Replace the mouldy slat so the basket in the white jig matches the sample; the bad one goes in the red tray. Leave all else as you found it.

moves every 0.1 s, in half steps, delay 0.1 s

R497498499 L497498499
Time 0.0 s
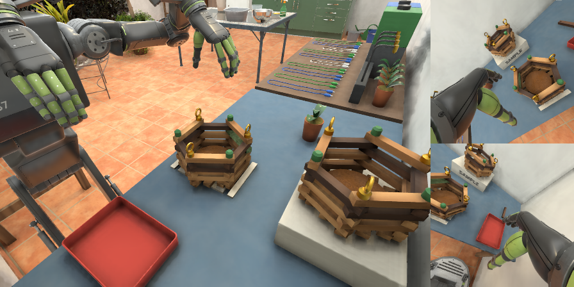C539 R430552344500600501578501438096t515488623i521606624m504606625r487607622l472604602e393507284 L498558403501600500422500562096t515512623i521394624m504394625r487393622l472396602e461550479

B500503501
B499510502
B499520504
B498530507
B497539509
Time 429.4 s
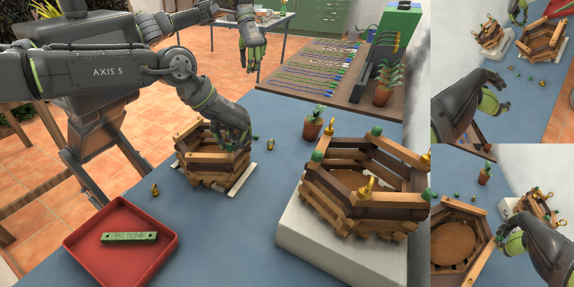C539 R509585352500600500599500513010t515533624i524558625m506558625r490542556l478542551e417528315 L528573445500600499462500593034t514478624i524429625m506429626r490460566l479461559e487544533

hold
hold
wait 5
R495500498
R495504498
R495508498
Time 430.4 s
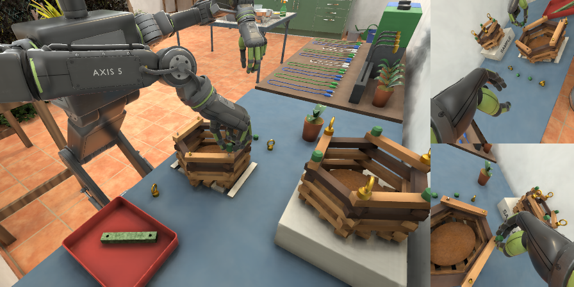C539 R509586352500600500599500513010t515533624i524558625m506558625r490542556l478542551e416529315 L528573445499600499462500593034t514478624i524429625m506429626r490460566l479461559e487544533

R495508498
R496508500
R497508499
R497506499500502500500
R497506499
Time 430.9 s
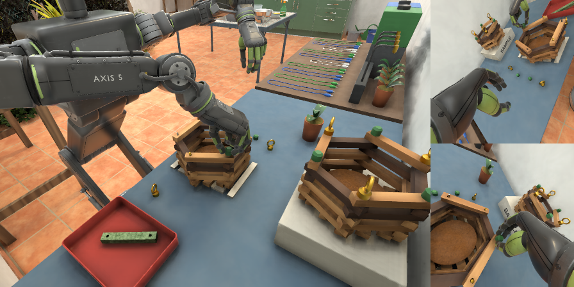C539 R509588352500600500599500512010t515533624i524558625m506558625r490542556l478542551e416530315 L528573445499600499462500593034t514478624i524429625m506429626r490460566l479461559e487544533

R497506499
R497506499
R497508499
R497498499
hold
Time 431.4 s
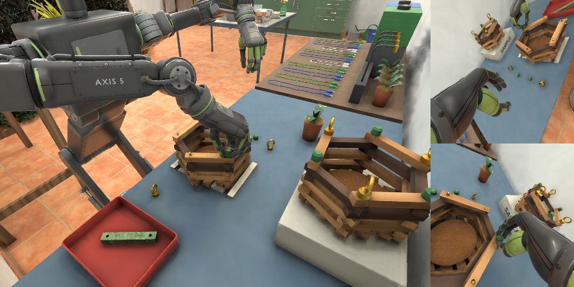C539 R509590352500600500599500512010t515533624i524558625m506558624r490542556l478542551e417531315 L528573445499600499462500593034t514478624i524429625m506429626r490460566l479461559e487544533

hold
hold
hold
hold
Rt500506499i499496499m500498500
Rt500502500i500499500m500499500
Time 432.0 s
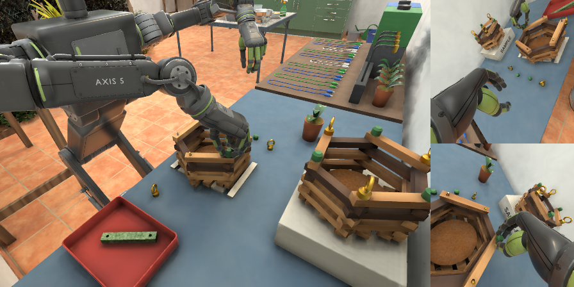C539 R509590352500600500599500512010t515533624i524558625m506558625r490542556l478542551e417531315 L528573445499600499462500593034t514478624i524429625m506429626r490460566l479461559e487544533

Rt500499500i500501500m500501500
Rt500497500i500503500m500503500
R496498500t500495500i500507500m500507500r500500501
Rt500489500i500513500m500512500r500498503l500498504
Rt500493500i500510500r500498506l500499503
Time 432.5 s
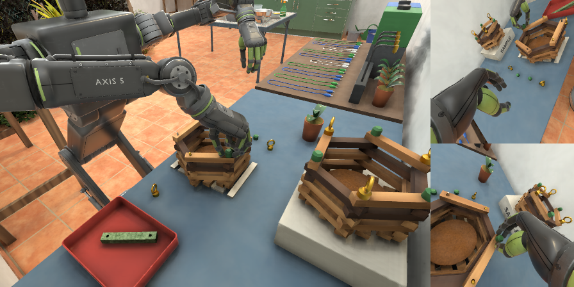C539 R508590352500600500599500512021t515528624i524563625m506564625r490542557l478541552e416531315 L528573445499600499462500593034t514478624i524429625m506429626r490460566l479461559e487544533

Ri499505500r500499504l501497504
Rl501498503
Rr500500502l501499503
Rm501500500
Rr500500502
R498494501r500500502l500500501
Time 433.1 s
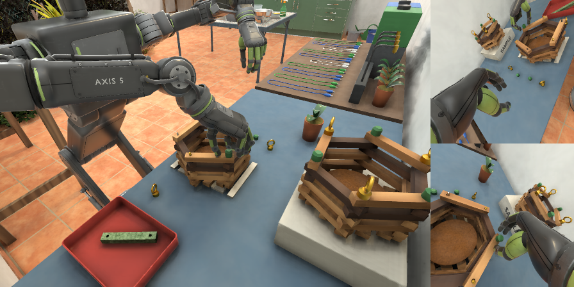C539 R508589352500600500599500512034t515522624i524571625m506571625r490540563l479538558e416530315 L528573445499600499462500593034t514478624i524429625m506429626r490460566l479461559e487544533

R498482501r500500502l500500501
R500472500r500500502l500500501
R512474502l500501501
R523484504
R526492505
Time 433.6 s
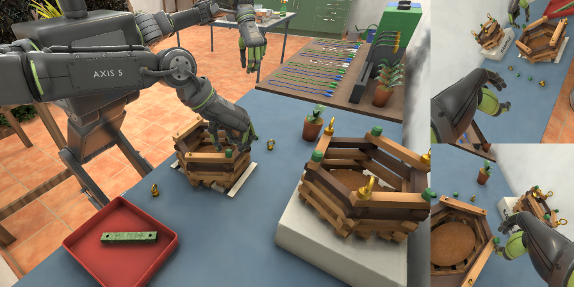C539 R511585352500600500599500512034t515522624i524571625m507571625r490540566l479539559e419529316 L528573445499600499462500593034t514478624i524429625m506429626r490460566l479461559e487544533

R521498504
R512504502
R502508499
R497508499
R496510500
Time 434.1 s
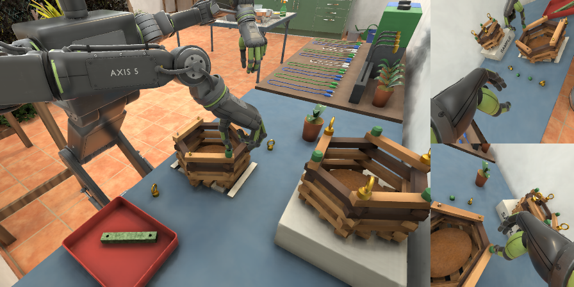C539 R515585353500600500599500512034t515522624i524571625m507571625r490540566l479539560e421530318 L528573445499600499462500593034t514478624i524429625m506429626r490460566l479461559e487544533

R496514500
R497518497
R497522497
R497524497t499501501
R497526497
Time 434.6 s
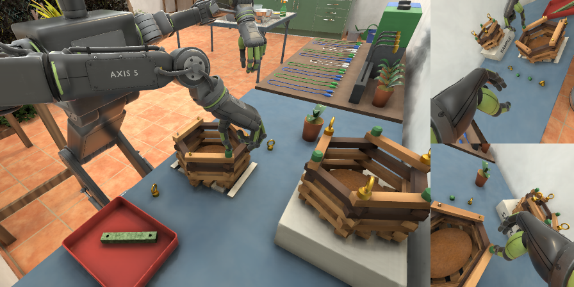C539 R515586353500600500599500512035t515522624i524571625m507571625r490540566l479539560e422531318 L528572445500600499462500593034t514478624i524429625m506429626r490460566l479461559e487544533

R497522497
R497514497
R496506495
R497496497e493490499
R497490497
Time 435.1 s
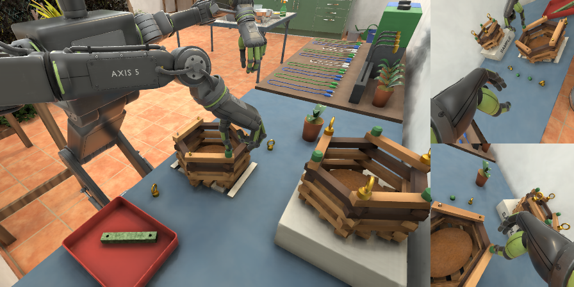C539 R515586353499600500599501512034t515523625i524571625m507571625r490540566l479539560e422530318 L528573445499600499462500593034t514478624i524429625m506429626r490460566l479461559e487544533

R496488500
hold
hold
hold
R486498482499508498500 L498510486
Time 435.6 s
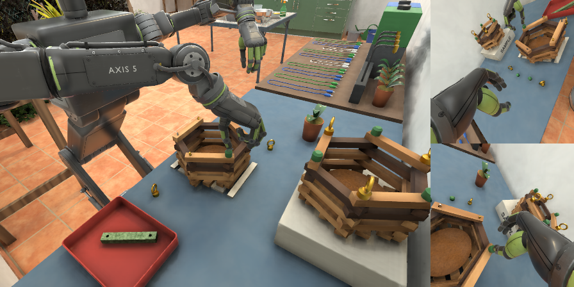C539 R515584353500600500599500512034t515523625i524571625m507571625r490540566l479539560e421529318 L528573445499600499462500593034t514478624i524429625m506429626r490460566l479461559e487544533

R472496462499520498500 L501526470500502500500
R453492437502532499500 L503544449500504500500
R439492419500542500500 L507560432500504500500
R433492409500550500500e433480473 L510570423501504497500
R432494407500552500500e435482477 L510574418499506498500
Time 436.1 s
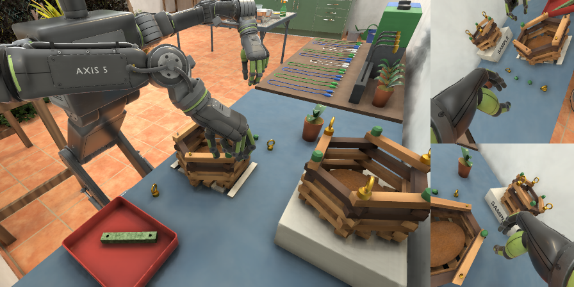C539 R504583338501600500599499484034t515523625i524571625m507571625r490540566l479539560e407526311 L530584433499600500465500594034t514478624i524429625m506429626r490460566l479461559e496540524

R434494410500548500500e440492479 L509578416499506498500
R440494421498542501500e448498484 L510576418499504498500
R457496442499532503500e467496492 L508568430499504498500
R472498464501520502500 L506560446499504498500
R485496484500510500500 L504548468
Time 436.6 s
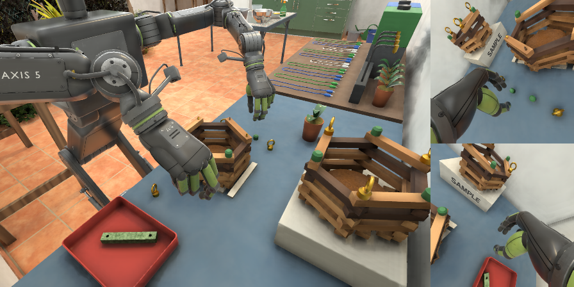C539 R490583317500600500585500448034t515523625i524571625m507571625r490540566l479539560e394524307 L533605411500600501470499595034t514478624i524429625m506429626r490460566l479461559e508541505

L501536487
R498498501 L499518498
R498498501
R498498501
hold
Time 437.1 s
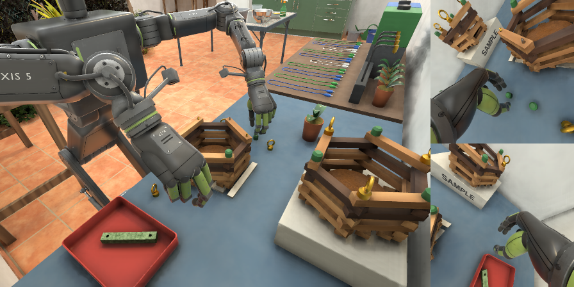C539 R488582316501600500584500446034t515523625i524571625m507571625r490540566l479539560e394524307 L534612408500600500470500596034t514478624i524429625m506429626r490460566l479461559e509543503

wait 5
R499498503
hold
R498498501
hold
hold
L501512497500502500500e503500492
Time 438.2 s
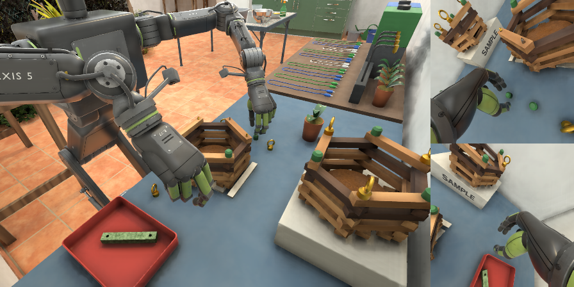C539 R489582316500600500584500446034t515523625i524571625m507571625r490540566l479539560e394524307 L534612408500600500470500596034t514478624i524429625m506429626r490460566l479461559e509543503

L504528494t501495500i500504500m500506500e507504484
L504532494
L501528497t500495500i500504500m500506500
L498516501t500496500i500504500m500506500
Lt500496500i500504500m500506500
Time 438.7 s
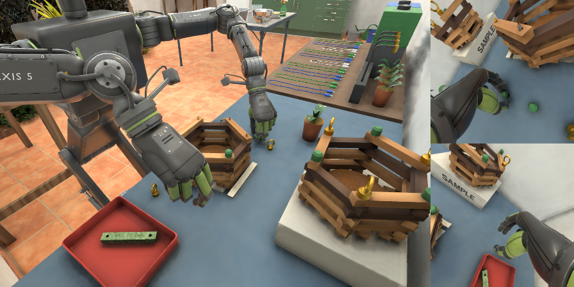C539 R489583316500600500584500446034t515523625i524571625m507571625r490540566l479539560e394524307 L535619407500600500471500596022t515472624i524434625m506436626r490460566l479461559e511545500

Lt500496500i500504500m500506500
Lt500496500i500504500m500506500
Lt500495500i500504500m500506500
Lt499500500i500504500m500501499
Li500505500
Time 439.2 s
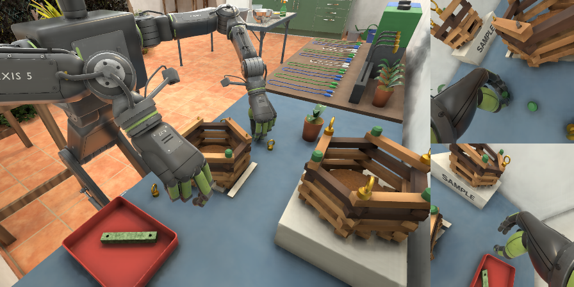C539 R489582316501600500584500446034t515523625i524571625m507571625r490540566l479539560e394524307 L535619407500600500471500596012t515469625i524439625m507443626r490460566l479461559e510545500

Lt500496499i500501500m500503499
Lt501490497m500506498r500500498l500500499
Lt502489497i499501499r500500497l500500497
L498494501t501491498r500500497
L498478501i499504498r500500497l501500497
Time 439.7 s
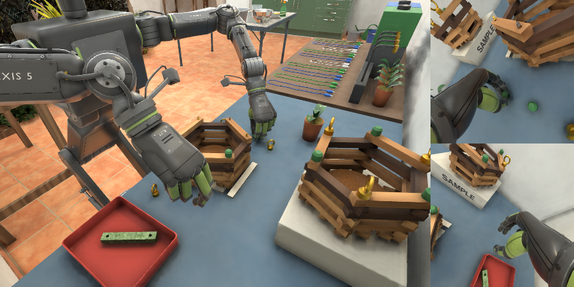C539 R489582316500600500584500446034t515523625i524571625m507571625r490540566l479539560e394524307 L535619407500600500471500596010t516467624i524439626m507444626r490460564l479461557e510545500

L496456500r500500497
L490434496r500500497l501499498
L484416492
L478400489i500503500m499504499r500499497l500499498e494460502
L472392483e495454498
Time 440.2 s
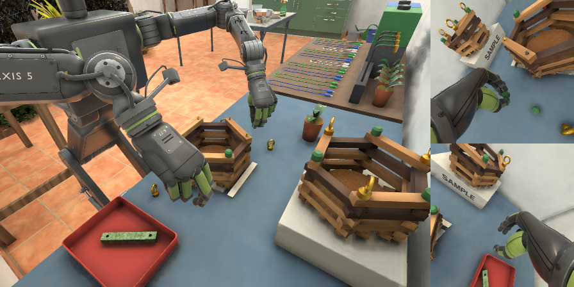C539 R489582316500600500584500446034t515523625i524571625m507571625r490540566l479539560e394524307 L532600406500600500471500596010t516467625i524440625m507444626r490460560l479460554e509538502

L451406470e500458483
L431428459t499492498r499499499l500499499e503460471
L420452452i499504498e506464461
L424478455m500505498e506470457
L444500469t500491497r500499499l500500499e507488465
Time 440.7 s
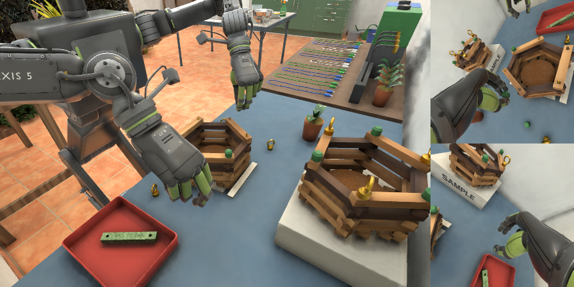C539 R489583316500600500584500446034t515523625i524571625m507571625r490540566l479539560e394524307 L515583395500600500471500596010t515467625i524440625m506444626r490458558l479459552e509527495

L470514484t500492498e506502478
L488512496t500491497r500499499
hold
hold
hold
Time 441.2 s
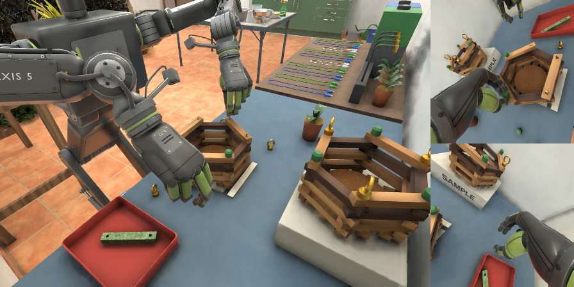C539 R489582316500600500584500446034t515523625i524571625m507571625r490540566l479539560e394524307 L511585393500600500471500596010t515467624i524440625m506444626r490457557l478459551e510527492

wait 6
L501498502
hold
L498498501
hold
hold
L499502503
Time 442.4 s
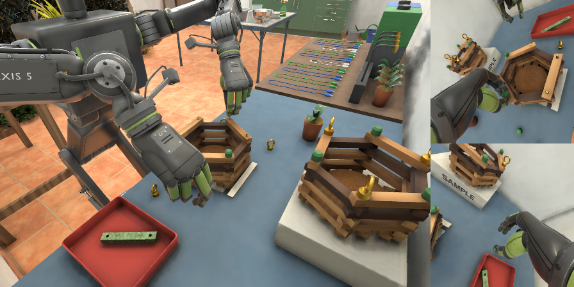C539 R489582316500600500584500446034t515523625i524571625m507571625r490540566l479539560e394524307 L511585393500600500471500596010t515467624i524440625m506444626r490457557l478459551e510528492

L500506506
L500510506
L500510504
L499508503
L499508503
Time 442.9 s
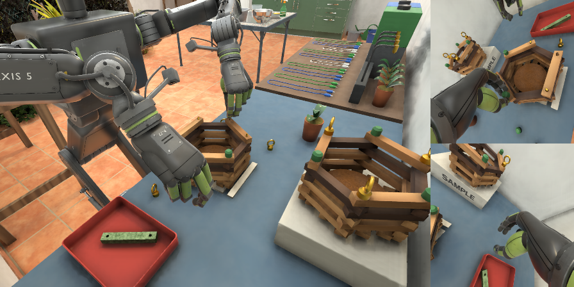C539 R489582316500600500584500446034t515523625i524571625m507571625r490540566l479539560e394524307 L512587394500600500471500596010t515467624i524440625m506444626r490457557l478459551e510529493

L499508503
L498508501
L498508501
L499494503i499505498m500506497
Lt500491498i499505499r500499499
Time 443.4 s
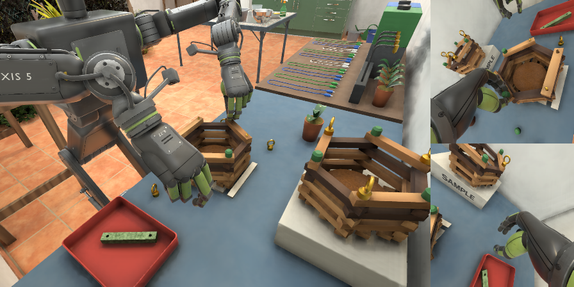C539 R489582316501600500584500446034t515523625i524571625m507571625r490540566l479539560e394524307 L512590394500600500471500596009t515466624i524439625m506444626r490457557l478459551e511530493

hold
hold
hold
hold
L498500501t499493498i499504499m499504499
L496502502r500501500
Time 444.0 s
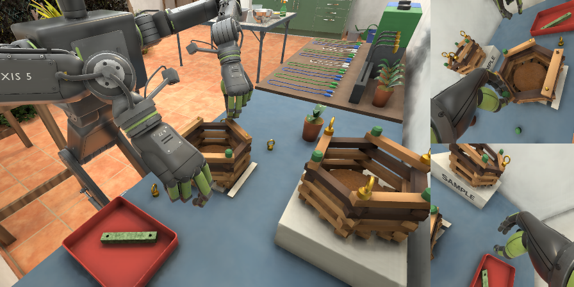C539 R489582316501600500584500446034t515523625i524571625m507571625r490540566l479539560e394524307 L512589394500600500471500596009t516467625i524440625m507444626r490457556l478459551e511530493

L496504502r500501501
L496506502m500504498l500500501
L497506503
L498498501t500492498
L498496501m500505498
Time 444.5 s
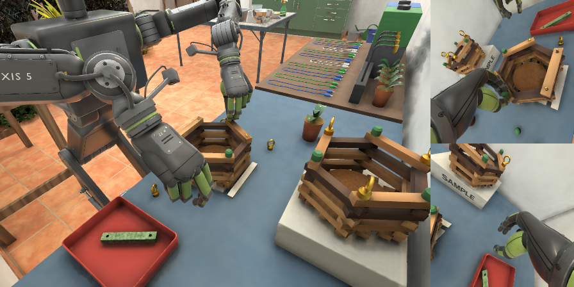C539 R489582316501600500584500446034t515523625i524571625m507571625r490540566l479539560e394524307 L512590394500600500471500596009t515466624i524440625m506444626r490458557l478459552e511530493

Lr500499499l501500499
Li499505498
hold
hold
Lt500493498i499504499m500504498
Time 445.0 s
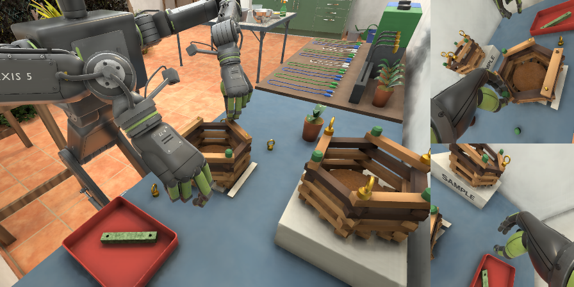C539 R489582316500600500584500446034t515523625i524571625m507571625r490540566l479539560e394524307 L512590394500600500471500596009t515467625i523440625m506445626r490457556l479459551e511530493

L499498503t500497499i500502499m500502499
Lt500501500i500499500m500499500
Lt500503500i500497500m500497500
Lt500505500i500495500m500495500
Lt500511500i500487500m500483499r500502503l500500502
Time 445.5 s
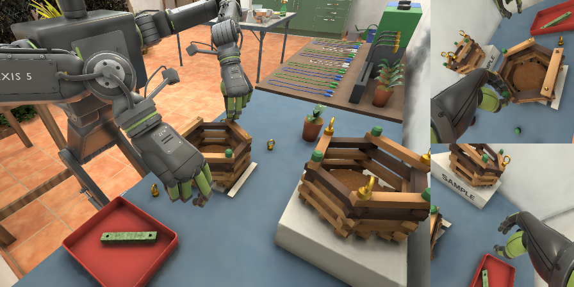C539 R489582316501600500584500446034t515523625i524571625m507571625r490540566l479539560e394524307 L512590394500600500471500596014t515469625i524437625m506442626r490457556l479459551e511530493

Lt500508500i500490500m500486499r500501503l500501503
Li500496500m500492499r500503504l501503504
Lr500501505l500502505
Lr500501505
Lr500500504l500500503
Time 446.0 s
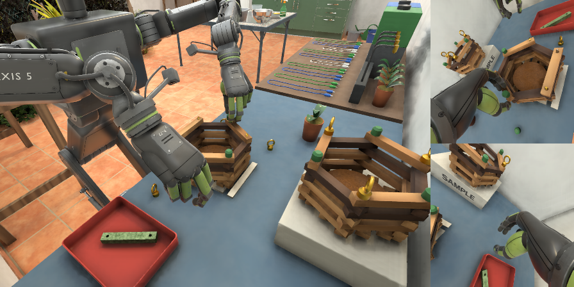C539 R489582316501600500584500446034t515523625i524571625m507571625r490540566l479539560e394524307 L512590394500600500471500596034t515478625i524428625m507428625r490460562l479461557e511530493

hold
Ll501500502
L496486502r500500501
L498474501
L501474491502500499500
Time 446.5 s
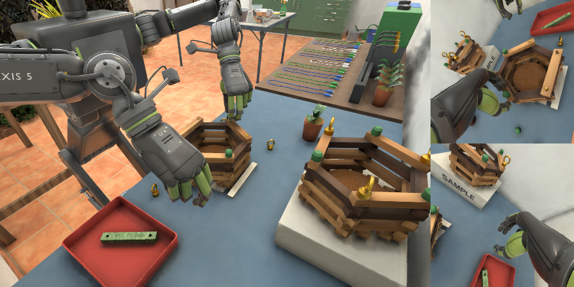C539 R489582316500600500584500446034t515523625i524571625m507571625r490540566l479539560e394524307 L512587394500600500471500596034t515478625i524429625m507428625r490460566l479461560e510529493

L502480478
L504490473
L503498475
L502502484
L500506496
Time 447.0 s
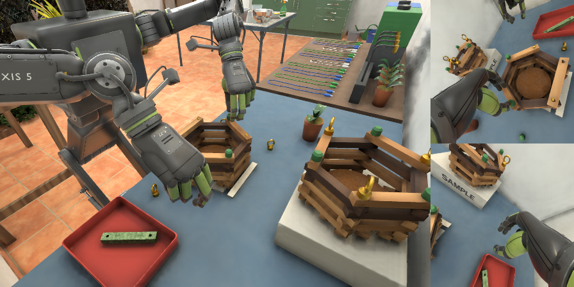C539 R489583315500600500584500446034t515523625i524571625m507571625r490540566l479539560e394524307 L513585388500600501471499596034t515478625i524429625m507428625r490460566l479461560e512528487

L499508503
L497510503
L497514503
L499516503
L498518501t501499500
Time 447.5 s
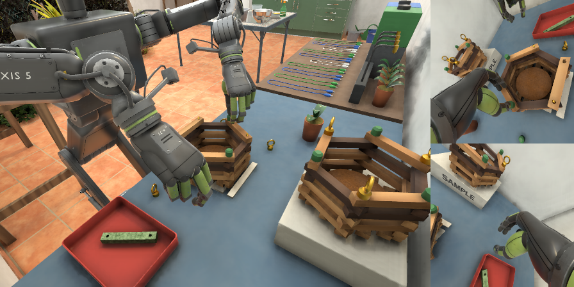C539 R488582316501600500584500446034t515523625i524571625m507571625r490540566l479539560e394524307 L513587388500600501471499596035t514479624i524429625m507428625r490460566l479461560e512529486

L498518501
L497518503
Lt503496499
L499510503t504495500
L499500503
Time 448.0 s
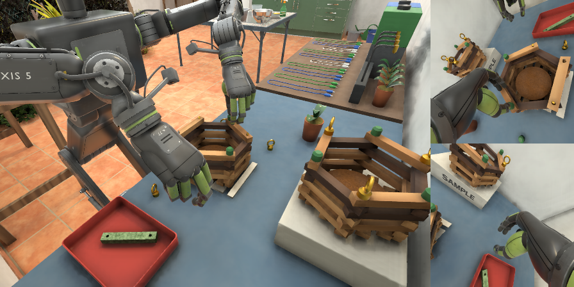C539 R488582316501600500584500446034t515523625i524571625m507571625r490540566l479539560e394525307 L513587388500600501471499596036t513480624i524429625m507428625r490460566l479461560e512529486

L498490501t505495500
L496484502
L497486503t500499500
Lt498501500
Lt498502500
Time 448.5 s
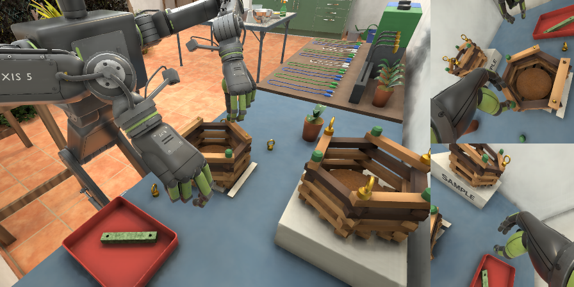C539 R489582316501600500584500446034t515523625i524571625m507571625r490540566l479539560e394524307 L513585388500600501471499596032t517476624i524429625m507428625r490460566l479461560e512528487

L498496501
Le499494498
hold
L500498506
L503498524
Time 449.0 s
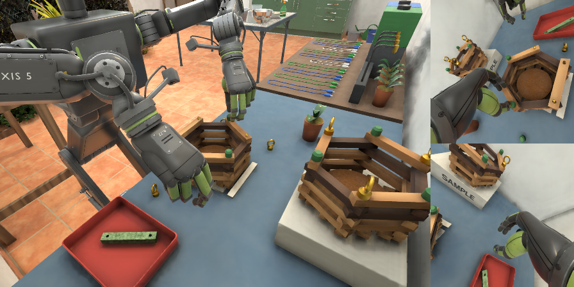C539 R489582315501600500584500446034t515523625i524571625m507571625r490540566l479539560e394524307 L513585388500600501471499596034t516477624i524429625m507428625r490460566l479461560e511527487

L509496548
L515492574
L517498590
L517518595e469528588
L517546584e470534575
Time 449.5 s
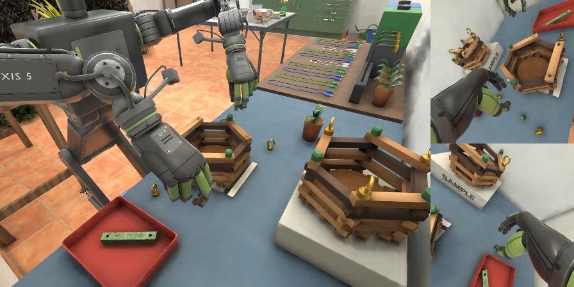C539 R489582316501600500584500446034t515523625i524571625m507571625r490540566l479539560e394524307 L517586408501600500471500596034t516477624i524429625m507428625r490460566l479461560e506533507

L510576556e482538546
L506590532e494538522
L503584518500500500500e498530512
L501568513e501520502
L499548507
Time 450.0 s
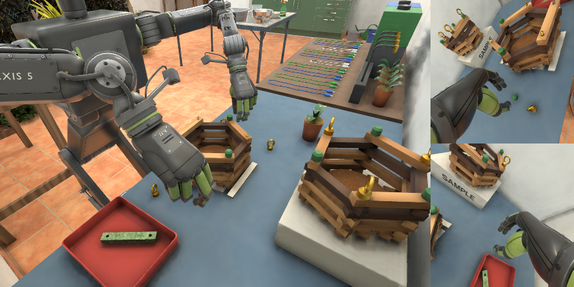C539 R489583316500600500584500446034t515523625i524571625m507571625r490540566l479539560e394524307 L519608418500600501471499596034t516477624i524429625m507428625r490460566l479461560e503542514

L497528503
L496512502
hold
hold
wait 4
L498514494
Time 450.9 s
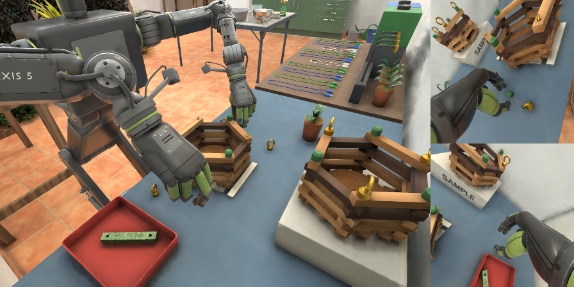C539 R489582316500600500584500446034t515523625i524571625m507571625r490540566l479539560e394524307 L519612418500600501471500596034t516477624i524429625m507428625r490460566l479461560e503543514

L498528490t499496500i500504500m500505500
L499532492
L498528496t500496500i500504500m500505500
L498516501t500497500i500504500m500505500
Lt500497500i500504500m500505500
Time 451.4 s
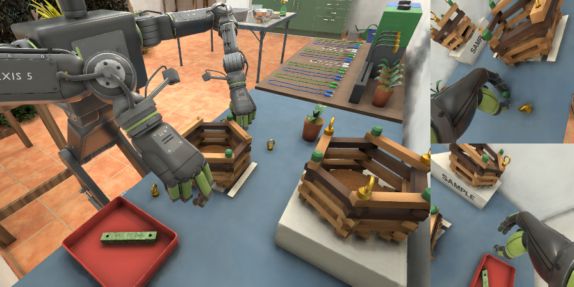C539 R489583316500600500584500446034t515523625i524571625m507571625r490540566l479539560e394524307 L519619416500600501471499596024t515473624i524433625m507434625r490460566l479461560e505545511

L498498501500498500500t500497500i500504500m500505500
Lt500496500i500504500m500505500
Li500504500m500505500
Lt500496500i500504500m500505500
Lt500499500i500505500m500505500
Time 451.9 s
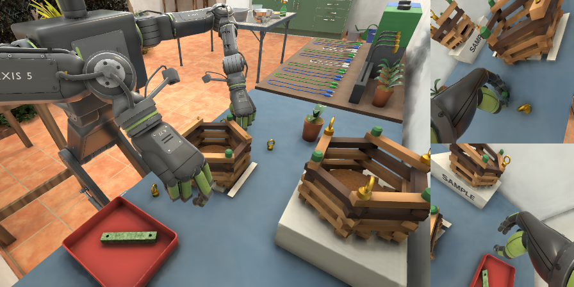C539 R489582316500600500584500446034t515523625i524571625m507571625r490540566l479539560e394524307 L519619416500600501470499596013t515469624i524439625m507442625r490460566l479461560e505545511

Li500501500m500501500
Lt500494498i499501499m500502498r500500499l500499499
Lt501489497i499502499m499503498r500500497l500500497
L498494501i499504499m499504498
L498478501i499505498r500500497l501500497
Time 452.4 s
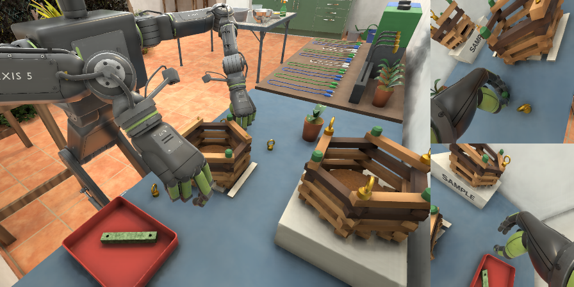C539 R489582316500600500584500446034t515523625i524571625m507571625r490540566l479539560e394524307 L519619416500600501470499596010t515467624i524440625m506443625r490460564l479461558e505545511

L497456499i499507498m500505498r500500497l501499497
L494434496i499506498
L491418493r500500497l500500498e495472504
L488404492m500504498l500500498e494464502
L484394487r500500497l500500498e497462497
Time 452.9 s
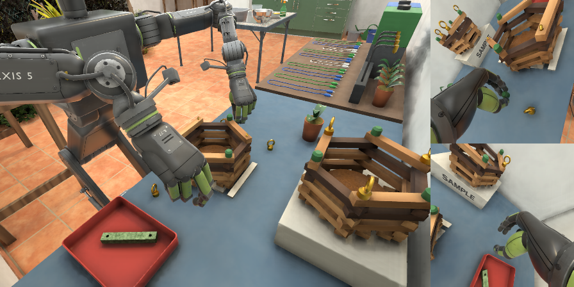C539 R489582316500600500584500446034t515523625i524571625m507571625r490540566l479539560e394524307 L518603416500600500470500595010t515467624i524440625m506444625r491460560l479460554e504539513

L470400473e505462481
L452418457t501491498m500503499r499499498l500499498e513458462
L435452440e521458440
L421482428e526462420
L415496424r500498499l500499499e526466403
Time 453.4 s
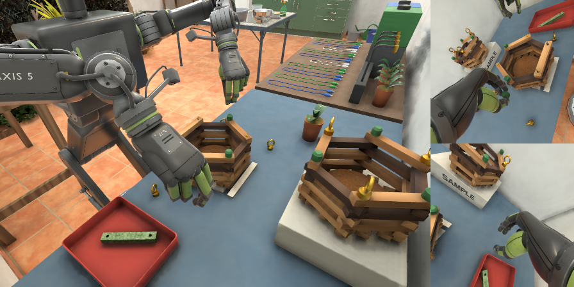C539 R489582316500600500584500446034t515523625i524571625m507571625r490540566l479539560e394525307 L506583404500600500470500595010t515467624i524440625m506444625r490459557l479459551e508528501

L415498424e521466397
L415498424e513468389
L416498426500500500500e505472386
L422498430e497478391
L432500439e491484404
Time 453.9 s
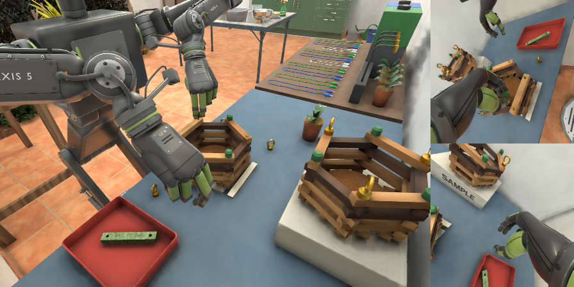C539 R489583316500600500584500446034t515523625i524571625m507571625r490540566l479539560e394524307 L483583382500600501470499595010t515467624i524440625m506444625r490458556l478458551e510519471

L454510460
L478518483
L492514497
hold
hold
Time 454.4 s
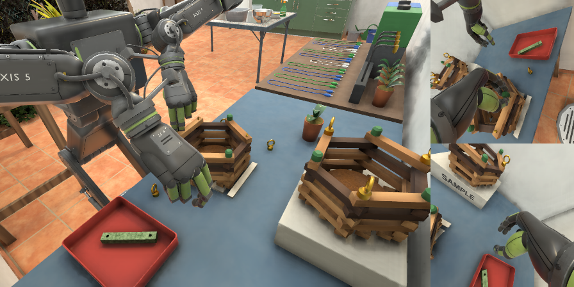C539 R488582315501600500584500446034t515523625i524571625m507571625r490540566l479539560e394524307 L475586374500600501470499595010t515467624i524440625m506444625r490458556l478458551e509520460

hold
hold
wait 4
L502498504
hold
hold
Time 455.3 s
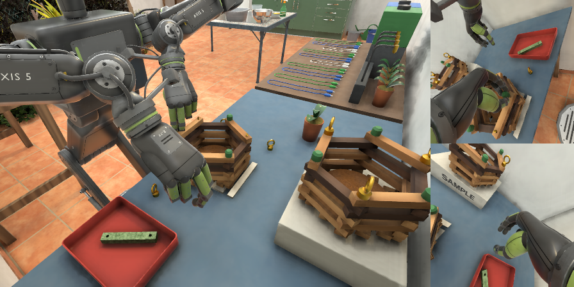C539 R488582315501600500584500446034t515523625i524571625m507571625r490540566l479539560e394524307 L475586374500600500470500595010t515467624i524440625m506444625r490458556l478458551e510520461

hold
L497500503
L497504503500502500500
L497508503
L497508503
L497508503
